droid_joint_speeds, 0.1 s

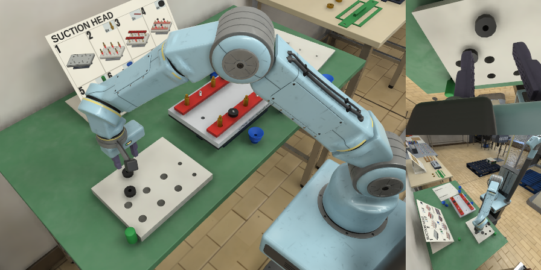R joints -36 44 -3 85 -13 60 15, 544 330 93, 0 0 -100, 0 -100 0, 42. Torso joints 530. Base. Camera 31 583 769, 46 -50 -73, -74 -67 0

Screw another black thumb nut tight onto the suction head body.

[0.06, 0.20, 0.12, -0.01, -0.11, -0.13, -0.39, 0.41, 0.000, 0.000, 0.000, 0.00]
